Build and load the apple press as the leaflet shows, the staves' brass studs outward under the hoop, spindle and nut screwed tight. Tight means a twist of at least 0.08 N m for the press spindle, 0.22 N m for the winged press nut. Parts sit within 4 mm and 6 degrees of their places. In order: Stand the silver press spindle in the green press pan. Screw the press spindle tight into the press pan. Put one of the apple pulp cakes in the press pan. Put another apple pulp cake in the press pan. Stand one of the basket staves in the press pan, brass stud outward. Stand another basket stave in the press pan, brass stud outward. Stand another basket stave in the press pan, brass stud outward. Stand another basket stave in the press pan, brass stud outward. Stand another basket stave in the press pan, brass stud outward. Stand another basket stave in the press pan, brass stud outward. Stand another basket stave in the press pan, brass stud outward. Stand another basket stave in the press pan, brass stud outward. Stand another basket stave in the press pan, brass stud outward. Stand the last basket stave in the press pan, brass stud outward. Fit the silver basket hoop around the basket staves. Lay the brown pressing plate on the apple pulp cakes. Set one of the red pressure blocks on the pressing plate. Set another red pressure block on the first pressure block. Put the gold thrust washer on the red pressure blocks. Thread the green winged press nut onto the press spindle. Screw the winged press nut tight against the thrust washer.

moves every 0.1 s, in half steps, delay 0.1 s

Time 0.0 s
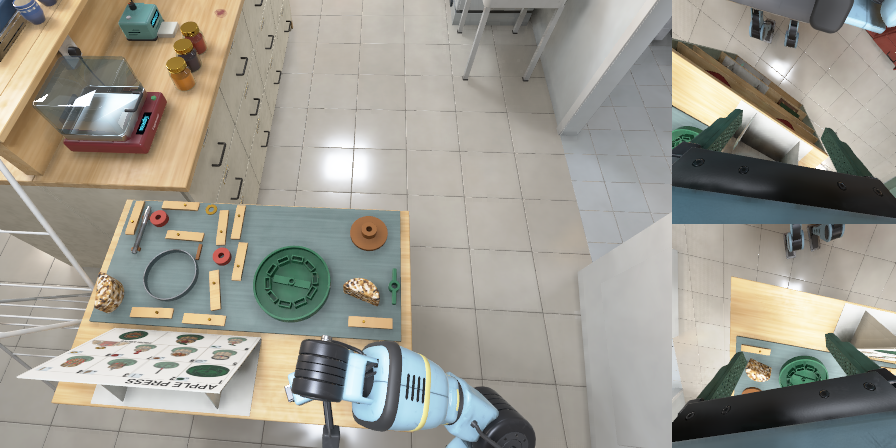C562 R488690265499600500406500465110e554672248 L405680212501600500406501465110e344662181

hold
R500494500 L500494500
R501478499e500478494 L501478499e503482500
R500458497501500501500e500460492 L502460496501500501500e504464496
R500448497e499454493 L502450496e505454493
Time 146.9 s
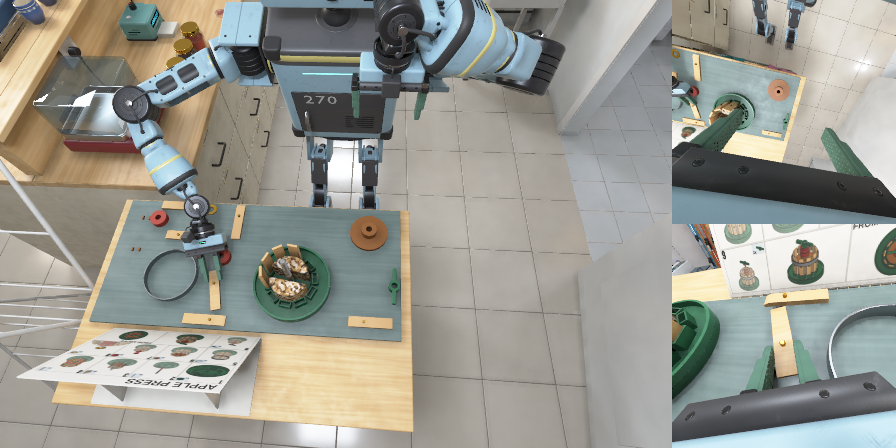C562 R398757337516553417402501481027e355684436 L516646389499600500600501493110e584628401

R502450496503506495500
R502432485511518479500
R506426476519532464500
R512420471522542456500
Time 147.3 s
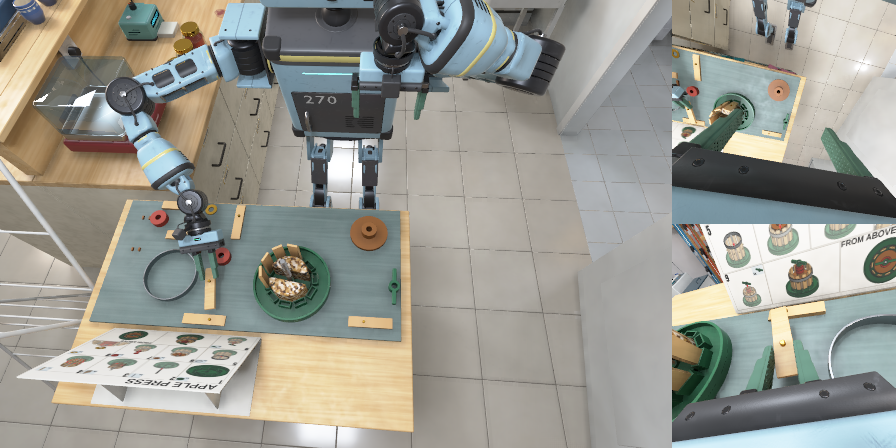C562 R398741333513558419402521499027e354674435 L516646389499600500600501493110e584628401

R519418470524548452500
R527418470524552452500
R534418472523554453500e523460469
R540424475521556454500
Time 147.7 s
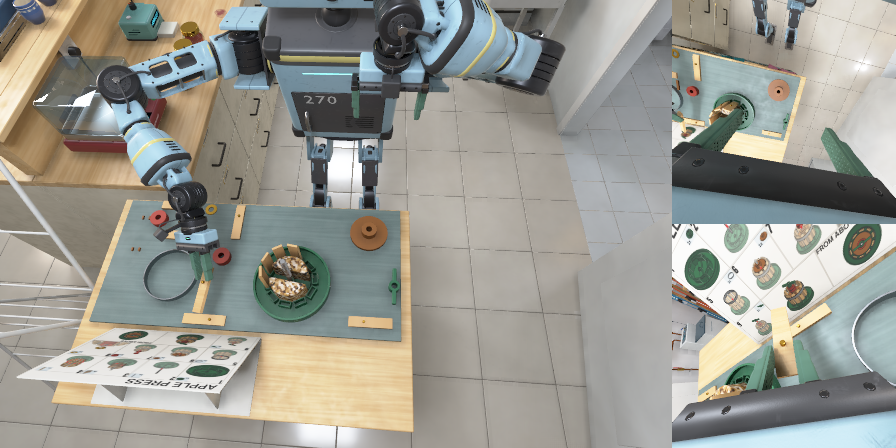C562 R404725328506566425420548535027e359663428 L516646389499600500600501493110e584628401

R544428477520556456500
R549432477517558458500
R554436479515560460500
R558442483514562461500e554468449
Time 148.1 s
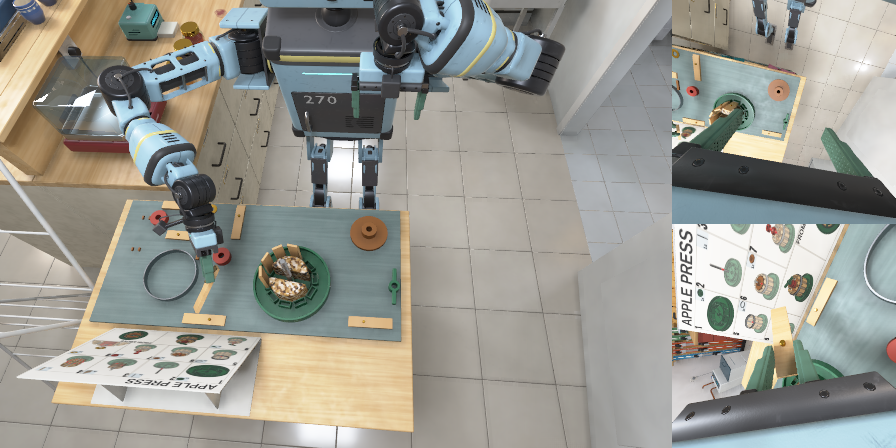C562 R416709322497576435468561572027e367657419 L516646389499600500600501493110e584628401

R560446484512564462500e559464452
R563452487511566464500
R564454488508566466500
R566464492506568468500
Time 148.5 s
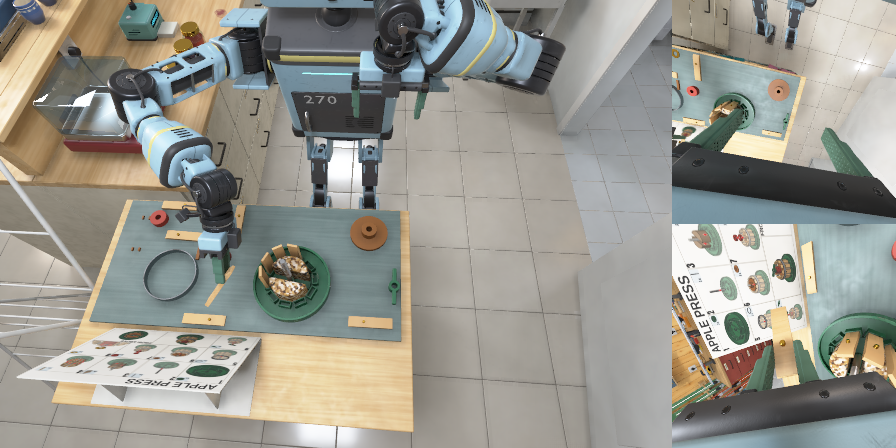C562 R428700320490581443517558580027e381651408 L516646389499600500600501493110e584628401

R567468494505568469500
R568472495502568472500e581480462
R567480497501570475500e585482467
R565484501500572476500e585488469
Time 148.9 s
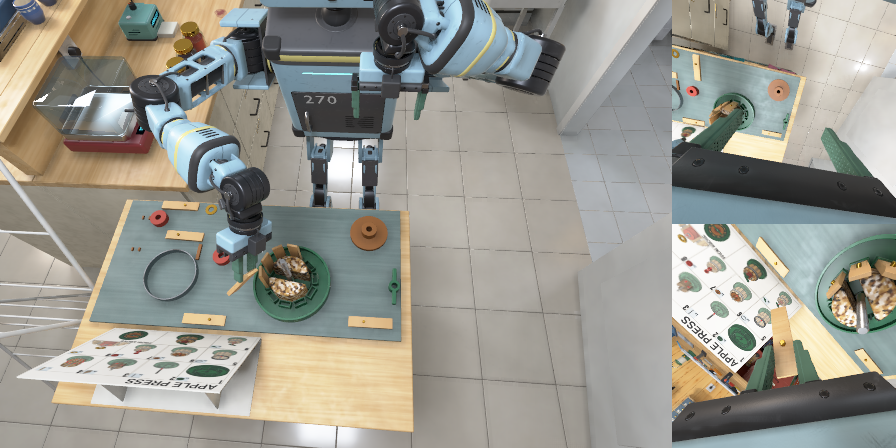C562 R443693319481586453566547559027e399647400 L516646389499600500600501493110e584628401

R565492504498572477500e584496474
R563498505495572480500e583500479
R560502508492572483500e583506482
R557512510491572484500e583510485
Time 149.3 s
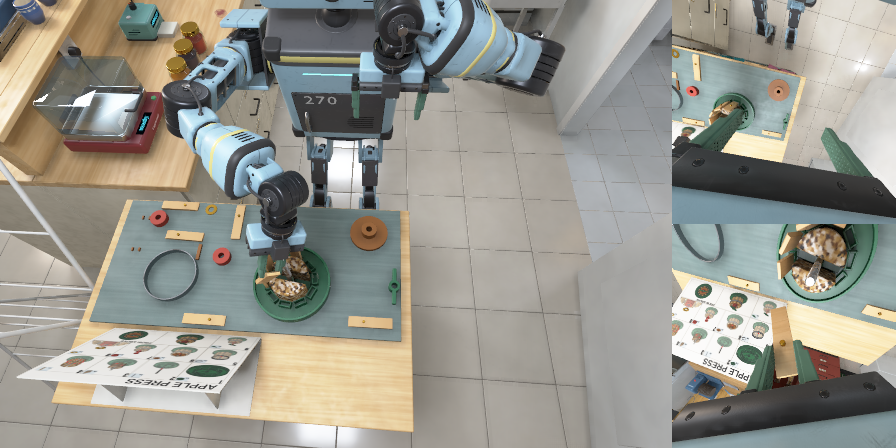C562 R457693321471589463593535513027e417647395 L516646389499600500600501493110e584628401

R555520513490572485500e580508490
R549524516488572487500e575510494
R543532518488574489500e571520496
R537538521485574492500
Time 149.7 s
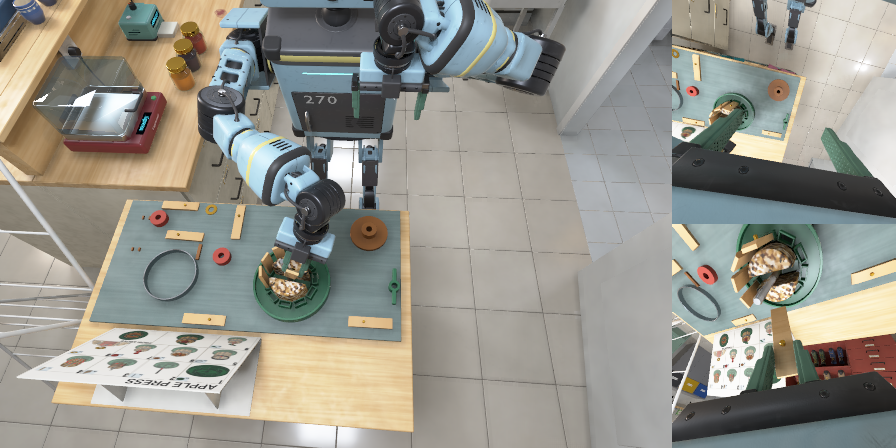C562 R469699325462589476585523452027e434650393 L516646389499600500600501493110e584628401

R533548525483572496500
R525550526480572496500
R520562528479572497500
R511570530479570500500
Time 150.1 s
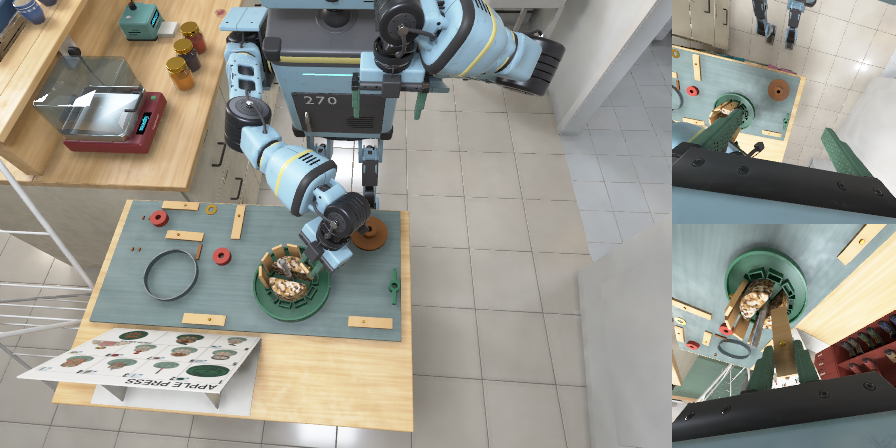C562 R474710330454588485553513416027e444658392 L516646389499600500600501493110e584628400

R505572533480566502500e526540499
R498562528481556503500e517532501
R497548521486540502500e507526499
R498530513493522501500
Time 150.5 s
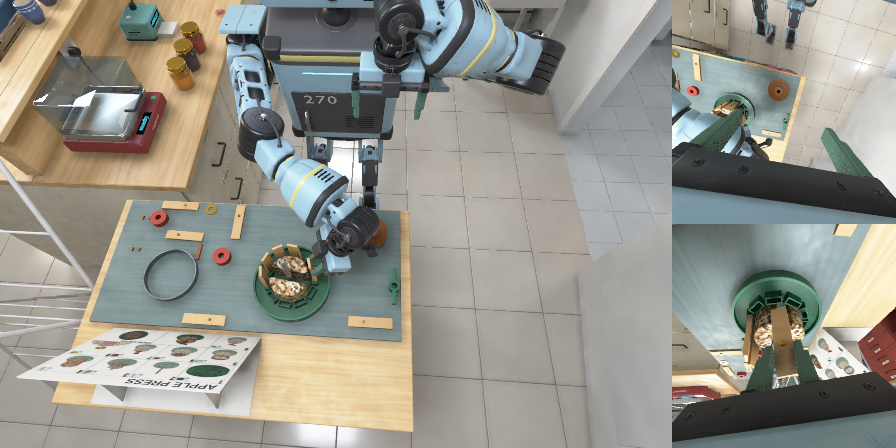C562 R474723335448585494514501401027e448666392 L516646389499600500600501493110e584628401

R497514505496510501500
R499502501499504501500
hold
hold
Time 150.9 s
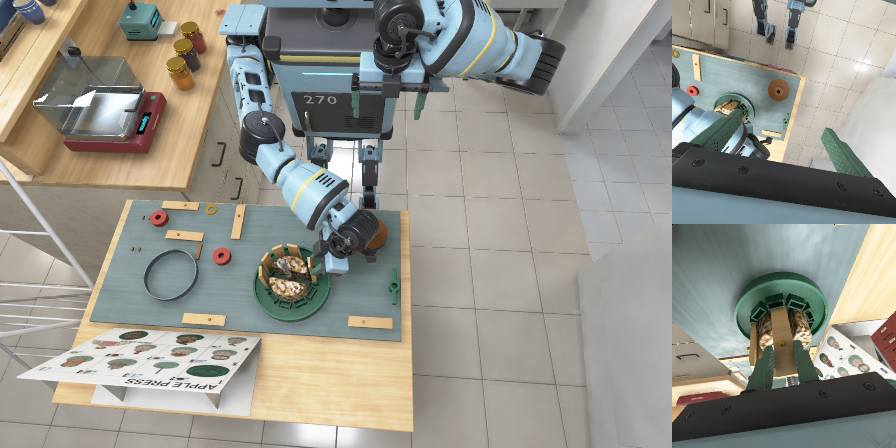C562 R474725336447585495509500400027e448667392 L516646389499600500600501493110e584628401

R500506503
R498510507
R498512507
R500508503
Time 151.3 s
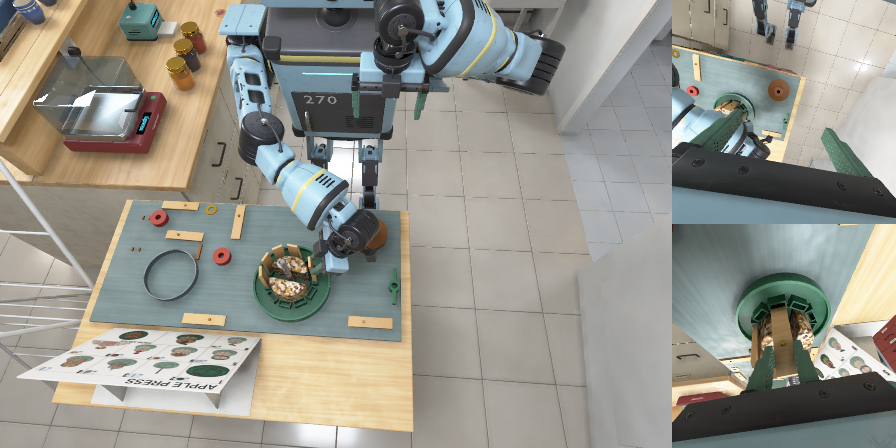C562 R473727337447585495510500400027e447667392 L516646389499600500600501493110e584628401

R500506500499500501500
R500502500
hold
hold
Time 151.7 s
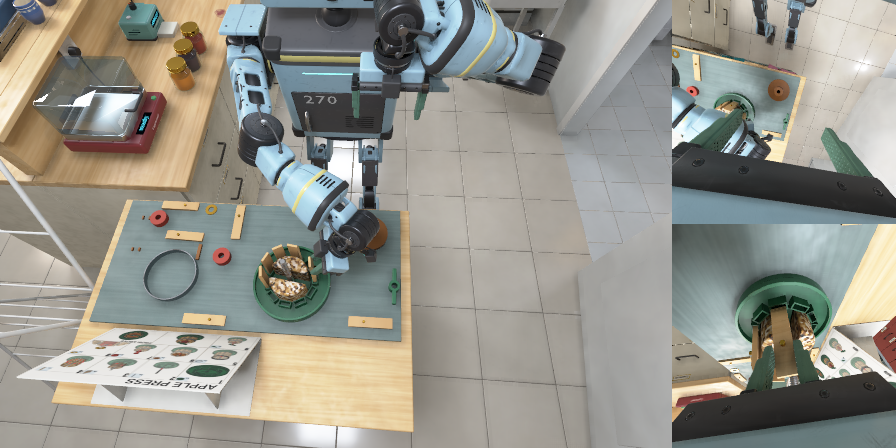C562 R473727337447585494510499400027e447668392 L516646389499600500600501493110e584628401

hold
R500502500
R500504500
R499506499
R499508499
R500510500
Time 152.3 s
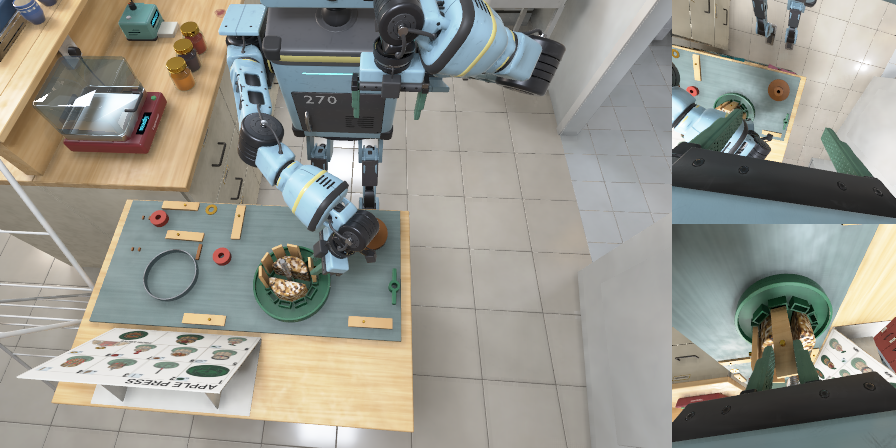C562 R473728337447585494510499400027e447669392 L516646389499600500600501493110e584628401

R501510501
R500510500500498500500
R500510500
R500510500
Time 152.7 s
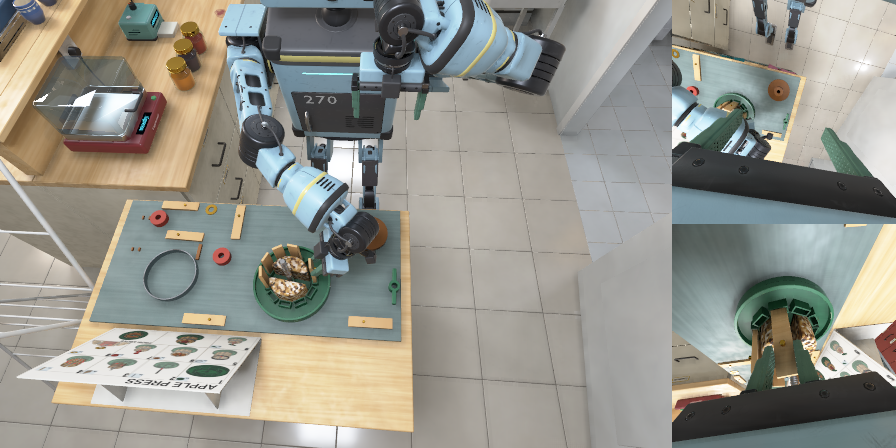C562 R473731337447585494511499401027e447670392 L516646389499600500600501493110e584628401

R500510500
R500510500
R500510500
R500510500
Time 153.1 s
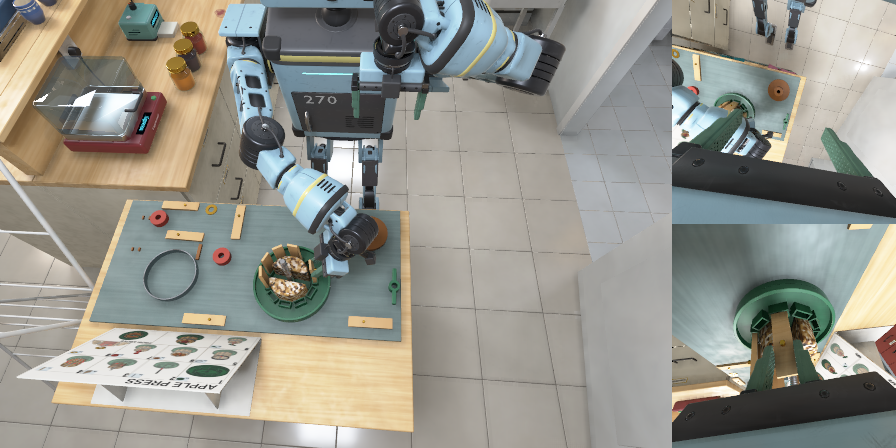C562 R473733337447585494510500401027e447671392 L516646389499600500600501493110e584628401

R500508500
R500506500
hold
hold
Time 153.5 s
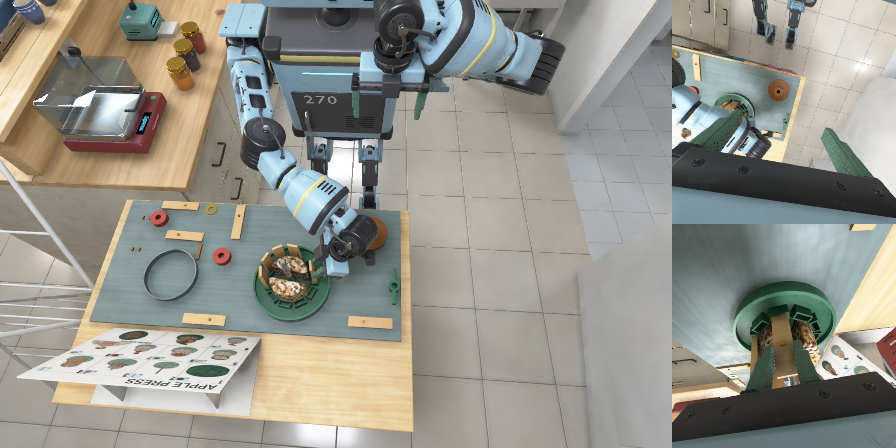C562 R473734337447585494510499401027e447672392 L516646389499600500600501493110e584628401

R500504500501500499515
R500504500501500499507
hold
hold
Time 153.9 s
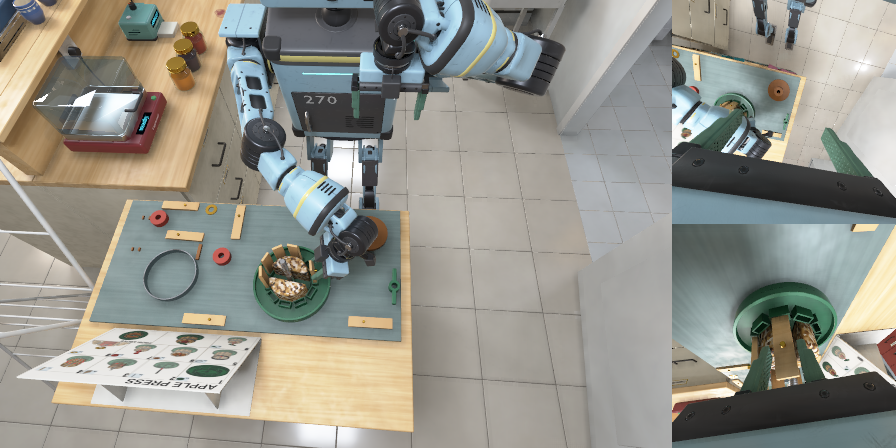C562 R473735337447585494510500401034e447672392 L516646389499600500600501493110e584628400

R500496500
R508482500
R517468501499498499500
R517460501502488496500
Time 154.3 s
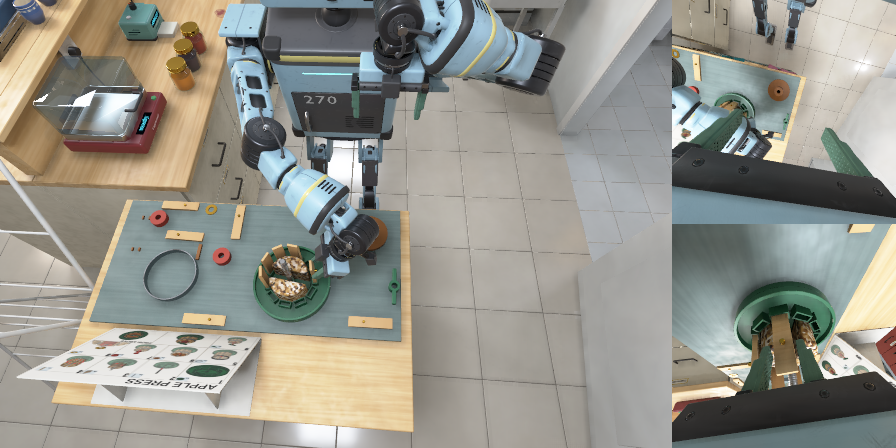C562 R476730337448585493512500401034e448670392 L516646389499600500600501493110e584628401

R513454499503472492500e472456496
R510436496505452488500e448438496
R507418493505436485500e429430499
R506408492504430486500e423432504
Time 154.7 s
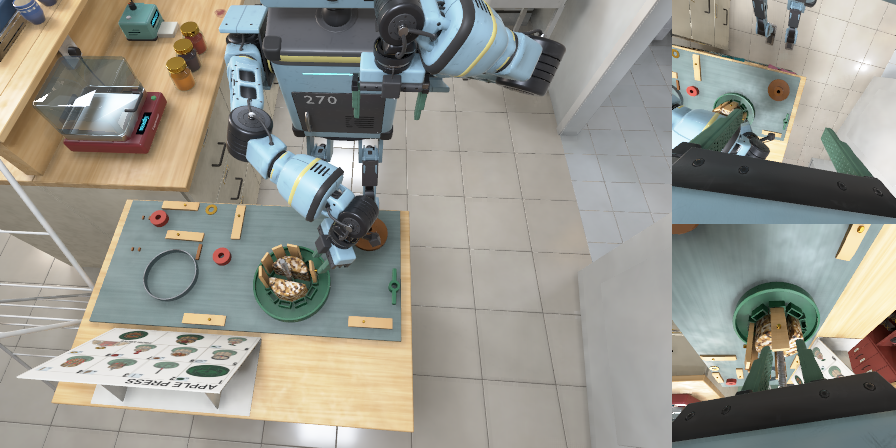C562 R478714336462590478549500413034e438658392 L516646389499600500600501493110e584628401

R505410493501428489500e427440509
R505428493498428491500
R505448493493434495500
R503484497494448500500
